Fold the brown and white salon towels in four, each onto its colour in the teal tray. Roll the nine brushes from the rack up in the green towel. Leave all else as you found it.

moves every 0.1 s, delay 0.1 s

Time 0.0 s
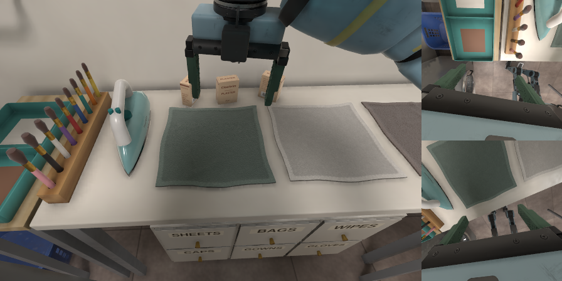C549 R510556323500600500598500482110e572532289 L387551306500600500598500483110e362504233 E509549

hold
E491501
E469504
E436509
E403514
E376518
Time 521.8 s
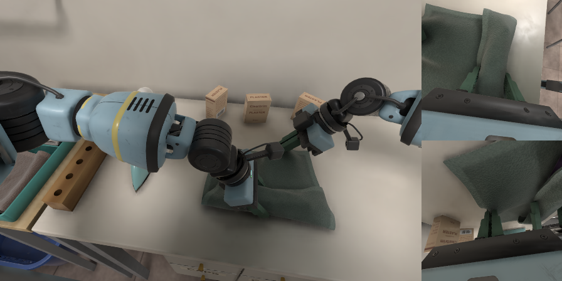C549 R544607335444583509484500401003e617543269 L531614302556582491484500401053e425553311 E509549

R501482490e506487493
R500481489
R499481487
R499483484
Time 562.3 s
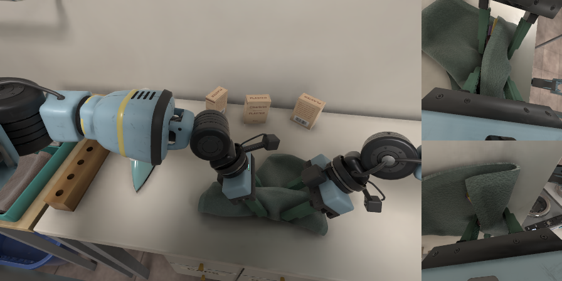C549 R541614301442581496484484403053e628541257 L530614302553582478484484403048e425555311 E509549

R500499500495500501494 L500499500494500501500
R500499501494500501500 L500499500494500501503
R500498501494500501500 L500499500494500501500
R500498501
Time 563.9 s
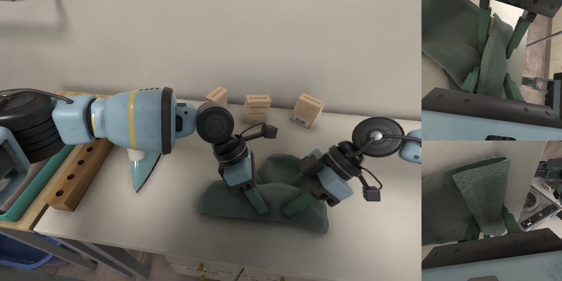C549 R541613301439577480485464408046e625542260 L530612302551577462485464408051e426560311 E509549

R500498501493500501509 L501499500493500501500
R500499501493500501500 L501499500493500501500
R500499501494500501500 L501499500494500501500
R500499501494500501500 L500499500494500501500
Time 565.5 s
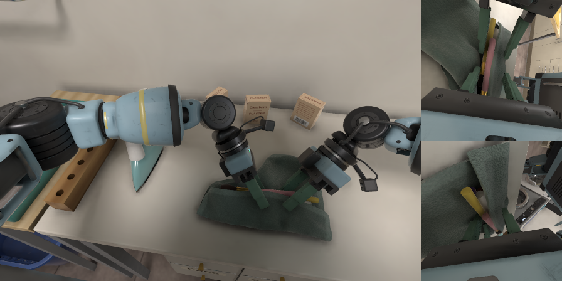C549 R541611302437570466486447416045e622545265 L530611303549570448487447416051e430564310 E509549

hold
hold
hold
hold
L497496504502501501503e499492503
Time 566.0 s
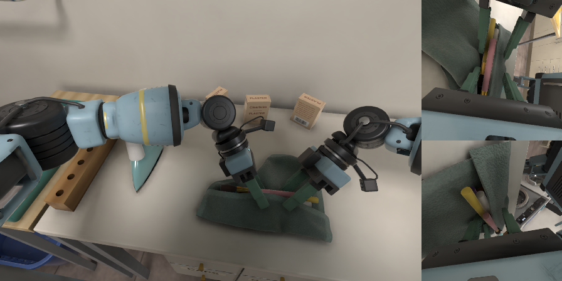C549 R541611302437570467486447416045e622545265 L530611303549570448487447416051e430564310 E509549

L493491509504501501497e496487504
Re499497501 L492489511505501501500
R499499500500500500497 L493490510505501501493
R499500500500500500509 L494493509505501501500
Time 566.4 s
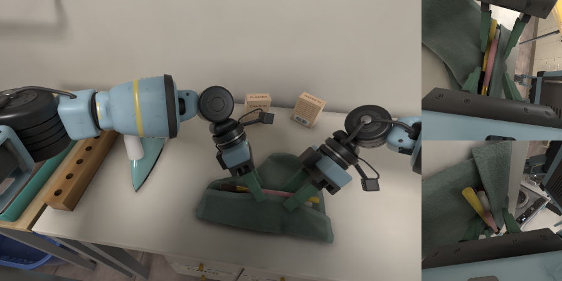C549 R541610302437570466486447416045e622545264 L528607306547573451486451414048e428559311 E509549

L495495508506502501491
L495497508509505502500
L495499508512509502491
L495500508513511503500
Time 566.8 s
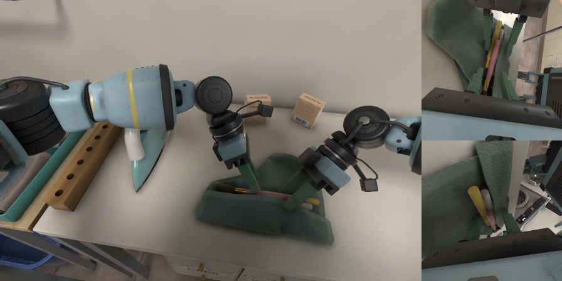C549 R541611302437570466486447416044e621545265 L525605309544579456483459410037e427555312 E509549

L495501508513510503491
L495501508513510502500
L495500508513511502491
L496500508514511503500
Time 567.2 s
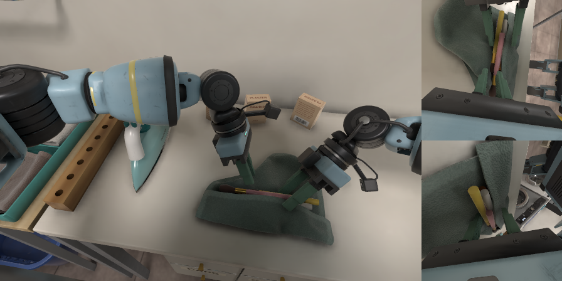C549 R541611302437570466486447416044e621545265 L523605313535587466470477408019e429551312 E509549

L497501507514510503491
L498500506514510502500
L498500506512510502500e504488501
L499502505507511501500e506493501
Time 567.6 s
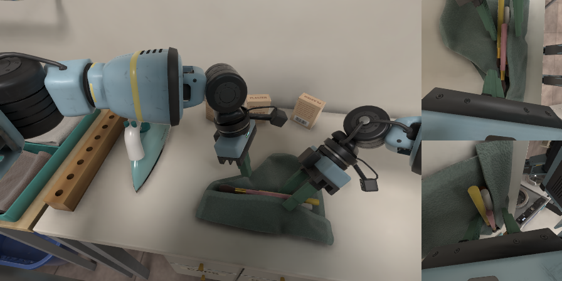C549 R541611302437570466486447416044e621545265 L522605316528594481456495410000e431546312 E509549

L500505503503511501500
L501508502501511500500
L501513501500511500500
L502515501500511500500
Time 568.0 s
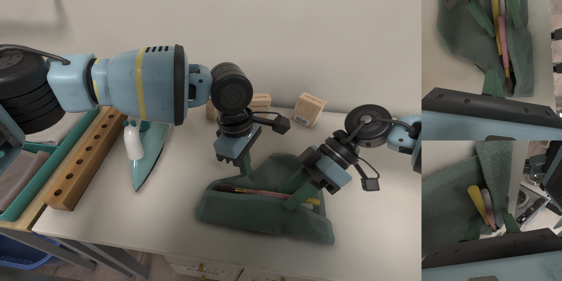C549 R541610301437570467486448416044e622544264 L522607317524596483442500419000e433545312 E509549

L502515501500510500500
L502509501500506500500
hold
L500500500
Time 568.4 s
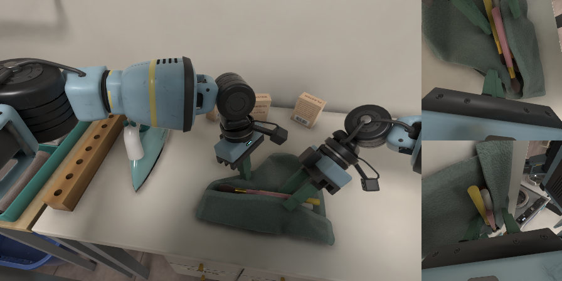C549 R541610301437570466486447416044e622544264 L522612318521596480431500428000e436549312 E509549

hold
hold
L501500503497505498500
L502501506494511495500
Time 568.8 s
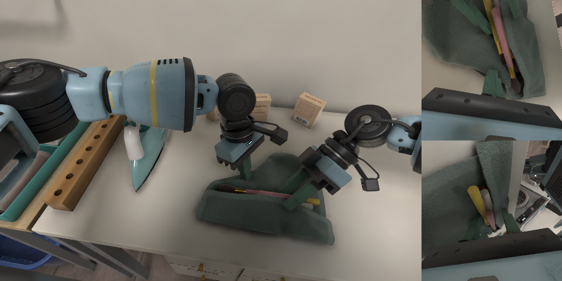C549 R541610301437570466486447416044e622544264 L522612318521596480431500428000e436549312 E509549

L502502506493513494500
L501502504493513494500
L502501502493513495500
L501502501494513495500e510507498
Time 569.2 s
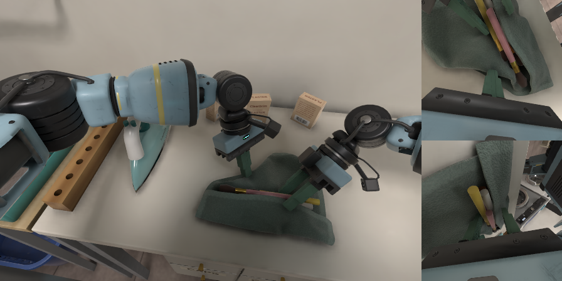C549 R541610301437570466486447416044e622544264 L523613320524591467419499441000e438554312 E509549

R501501500 L501503500496508497500
L500504500499503499500
R500502500 L500505499500502500500
R500502500 L499505500
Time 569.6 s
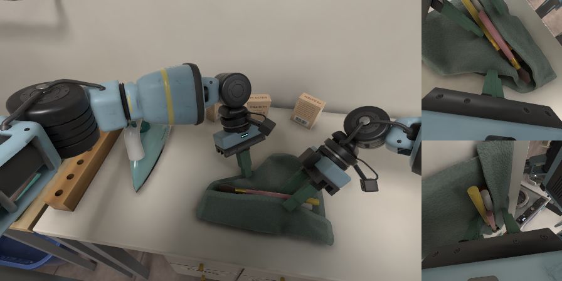C549 R541611302437570466486447416044e622545265 L524614320523588458412500452000e441557311 E509549

R500502500 L499504499500501500500
R500502500 L499503500
L499502502501498501500
L499502503502496502500
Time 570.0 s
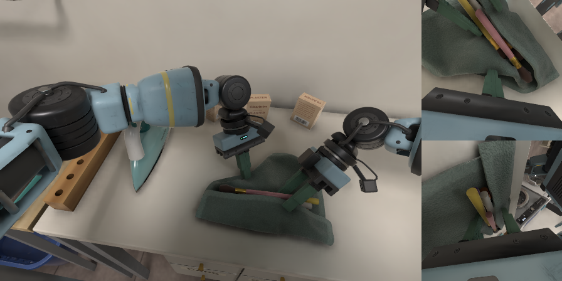C549 R541612302437570467486447416044e621545265 L523616320522588458411500453000e442558311 E509549

L497502506502494502500
L496502508502494501500
L495502510503494502500
L495502510503494502500
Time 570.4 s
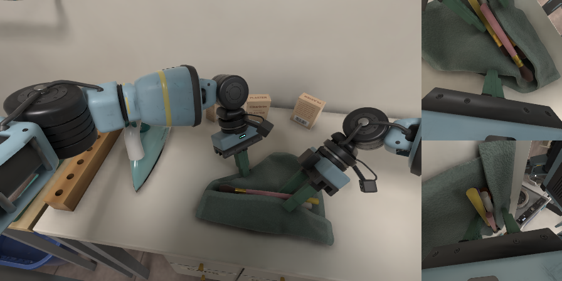C549 R541612302437570467486448416044e621545265 L522616322524589461415500447000e440557312 E509549

L495502510503493502500
L494502510503493502500
L494502509503493502500
L493502508503492503500
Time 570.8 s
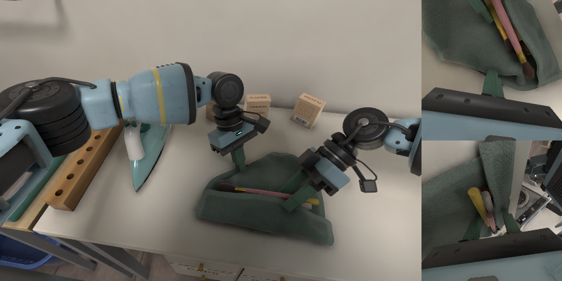C549 R541612302437570467486448416044e621545265 L520616326525591467420500440000e438556312 E509549

L493502509503491503500e493493501
L492502509503491503500
L492502508503491503500
L492502508503491504500
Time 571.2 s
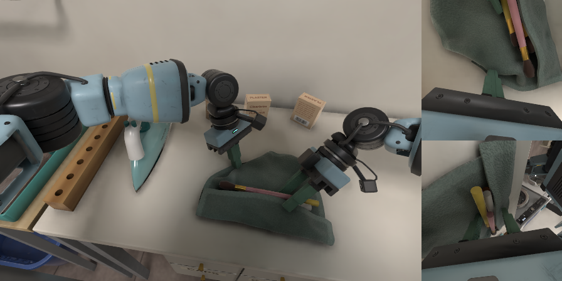C549 R541612302437570467486448416044e621545265 L518616329525593474428500430000e435554312 E509549

L491502508503492504500
L491502508503492503500
R500500500 L492502507503491503500
L493502506503490504500
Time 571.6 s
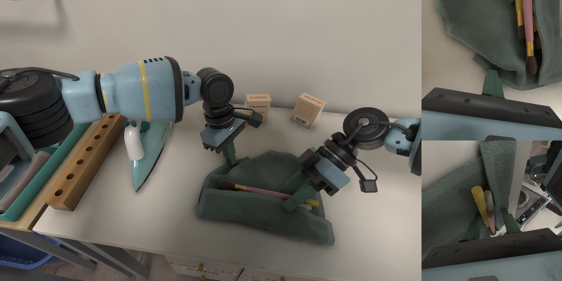C549 R541612302437570467486448416044e621545265 L515616332524595480437500422000e432552312 E509549

L493502506503490504500
L492502506502490504500
L492502505502491504500e498492500
L492502505502491504500
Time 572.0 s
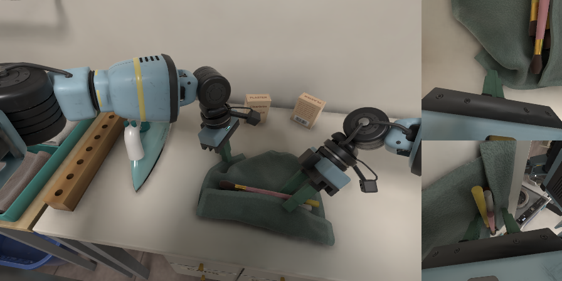C549 R541612302437570467486447416044e621545265 L512616335521597487449500414000e430550312 E509549

L492502505502490504500
L492502505502490504500
L492502504502490504500
L492502504501490504500
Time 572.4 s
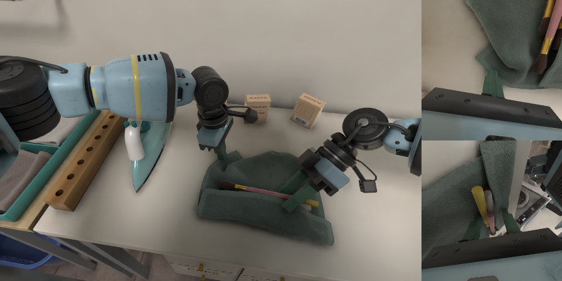C549 R541612302437570467486447416044e621545265 L509617337517598493461500408000e429548312 E509549

L492502503501490504500
L491502503501490504500
L491502503501490503500
L491502503501491503500
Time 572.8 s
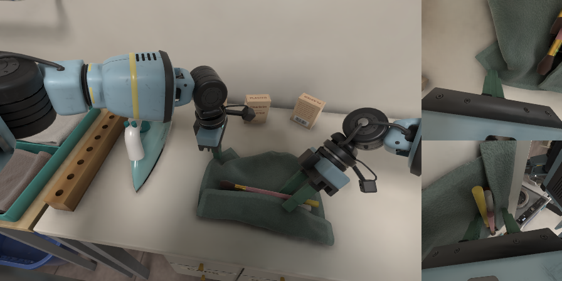C549 R541612302437570467486447416044e621545265 L505617338512599496475500403000e428546312 E509549

L494502502501494502500
hold
hold
hold
